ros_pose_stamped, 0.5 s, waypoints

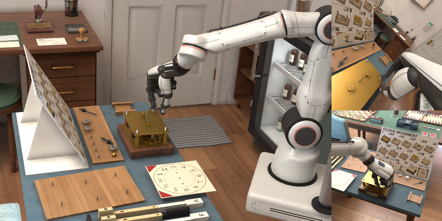R 547 44 106, 1 -1 -100, 81 -59 2, 16, tips 21 41 177, 21 94 179, 9 62 105, -14 57 93, -31 55 85. Base. Camera 70 1614 913, 25 -86 -45, -95 -31 7
pose: {position: {x: 0.5470, y: 0.0443, z: 0.1062}, orientation: {x: 0.891, y: 0.455, z: 0.004, w: 0.007}}
gripper: {position: 0.0160}
thumb: {thumb_x: 0.0214, thumb_y: 0.0407, thumb_z: 0.1769}
index: {index_x: 0.0211, index_y: 0.0943, index_z: 0.1786}
middle: {middle_x: 0.0090, middle_y: 0.0618, middle_z: 0.1053}
ring: {ring_x: -0.0138, ring_y: 0.0569, ring_z: 0.0933}
little: {little_x: -0.0306, little_y: 0.0552, little_z: 0.0847}
base: {forward: 0.0000, left: 0.0000, turn_left: 0.000}

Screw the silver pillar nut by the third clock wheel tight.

pose: {position: {x: 0.5621, y: 0.0490, z: 0.1037}, orientation: {x: 0.890, y: 0.456, z: -0.004, w: -0.003}}
gripper: {position: 0.0148}
thumb: {thumb_x: 0.0215, thumb_y: 0.0404, thumb_z: 0.1762}
index: {index_x: 0.0216, index_y: 0.0921, index_z: 0.1781}
middle: {middle_x: 0.0088, middle_y: 0.0618, middle_z: 0.1053}
ring: {ring_x: -0.0138, ring_y: 0.0570, ring_z: 0.0933}
little: {little_x: -0.0303, little_y: 0.0552, little_z: 0.0847}
base: {forward: -0.0002, left: 0.0001, turn_left: 0.000}
